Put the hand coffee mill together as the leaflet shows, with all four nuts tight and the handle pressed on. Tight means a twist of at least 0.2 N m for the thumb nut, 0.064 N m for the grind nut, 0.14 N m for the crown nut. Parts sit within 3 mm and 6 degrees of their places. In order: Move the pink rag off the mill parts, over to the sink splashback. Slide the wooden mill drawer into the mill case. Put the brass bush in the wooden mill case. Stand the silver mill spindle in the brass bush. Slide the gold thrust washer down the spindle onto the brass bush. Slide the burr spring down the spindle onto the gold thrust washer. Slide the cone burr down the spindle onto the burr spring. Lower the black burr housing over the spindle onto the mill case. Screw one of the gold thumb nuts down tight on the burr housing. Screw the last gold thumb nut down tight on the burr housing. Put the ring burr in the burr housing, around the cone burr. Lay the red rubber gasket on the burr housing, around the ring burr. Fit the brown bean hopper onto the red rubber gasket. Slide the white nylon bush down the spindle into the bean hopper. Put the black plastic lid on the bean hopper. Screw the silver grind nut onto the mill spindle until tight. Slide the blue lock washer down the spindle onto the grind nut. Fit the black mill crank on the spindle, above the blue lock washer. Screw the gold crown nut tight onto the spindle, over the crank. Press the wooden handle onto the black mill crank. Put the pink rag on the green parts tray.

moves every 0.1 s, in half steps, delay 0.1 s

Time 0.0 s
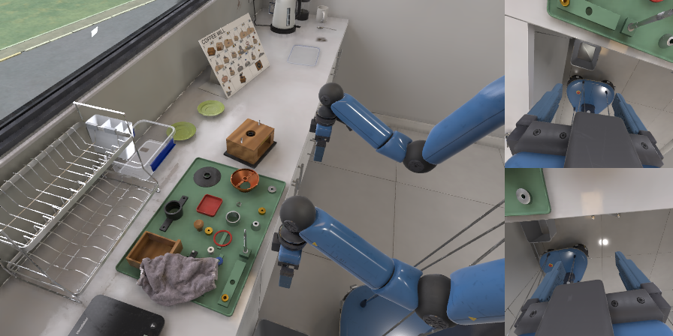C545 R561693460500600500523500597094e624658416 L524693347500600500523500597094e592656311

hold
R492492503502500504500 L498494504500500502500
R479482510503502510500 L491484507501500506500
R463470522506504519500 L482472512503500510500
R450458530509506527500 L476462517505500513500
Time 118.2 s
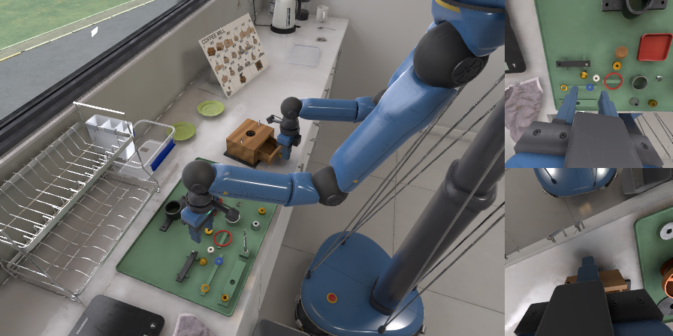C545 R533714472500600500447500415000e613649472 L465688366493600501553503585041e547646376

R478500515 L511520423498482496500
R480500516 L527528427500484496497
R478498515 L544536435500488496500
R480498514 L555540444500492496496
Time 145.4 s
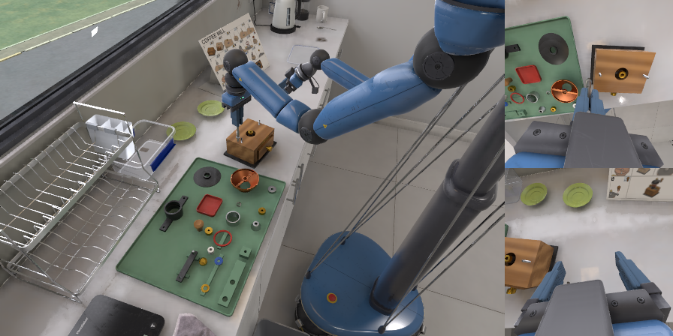C545 R529687545437575518528500596094e627652485 L488673475499600500564500577007e544634421

L547496578500486500500
L542498572502486500500
L527508546502490500500
L512518520
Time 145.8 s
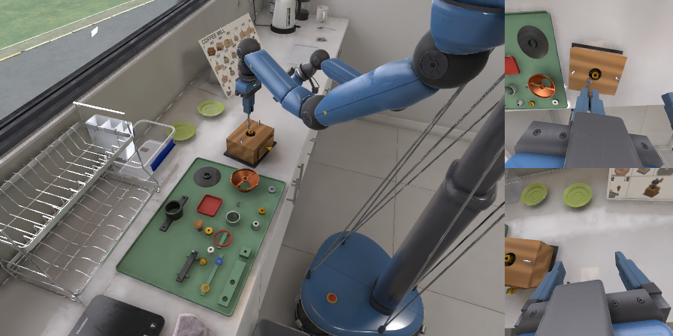C545 R529687546437575518528500596094e627652485 L498672492499600500555501583007e547629431

L503518504
L500514498
hold
hold
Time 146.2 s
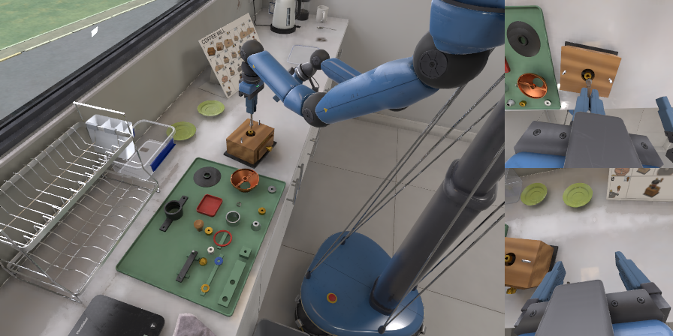C545 R529687545437575518528500596094e627652485 L500676495499600500554500584007e548629432

L500500500
L500500500
hold
L500498500500506500500
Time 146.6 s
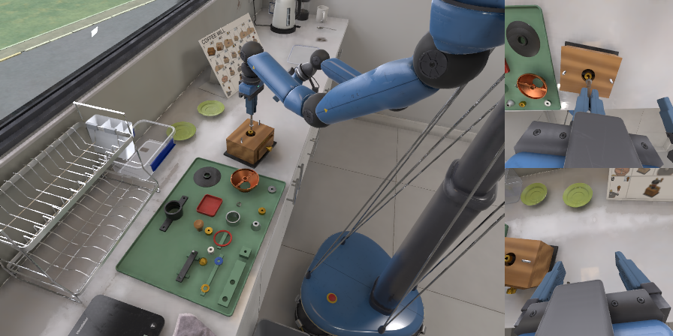C545 R529687546437575518528500596094e627652485 L500676495499600500554500584007e548629432

L500500500500516500500
L500502500500524500500
L498502500500530500500
L498502500500532500500
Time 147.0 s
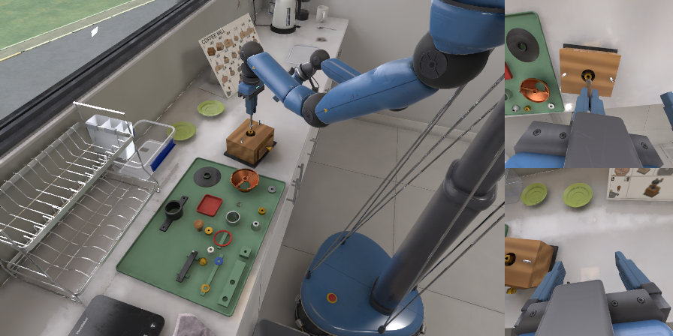C545 R529687545437575518528500596094e627652485 L499677495499600500563500578007e548629432

L500502500500532500500
L500502500500534500500
L500502500500534498500
L498502498500532498500
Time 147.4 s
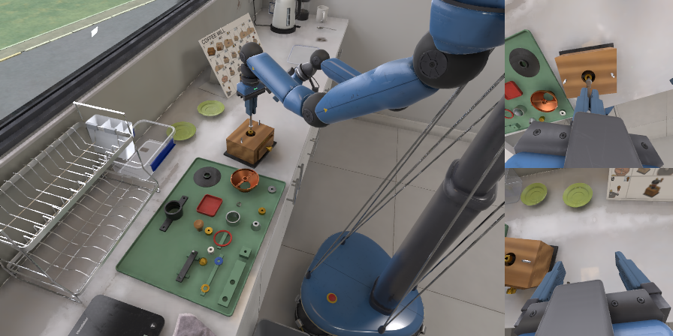C545 R529687545437575518528500596094e627652485 L499678495500600500580500560007e548629432

L500502498500532500500
L500504498500534500500
L500502500500532500500
L500502500500526500500
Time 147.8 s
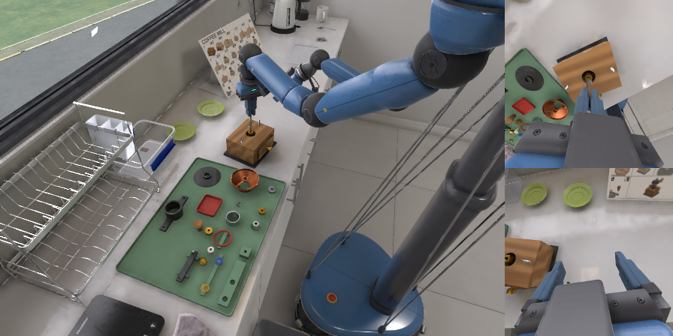C545 R529687545437575518528500596094e627652485 L499678495500600500593499538007e547629432

L500500500500518500500
L500500500500510500500
hold
hold
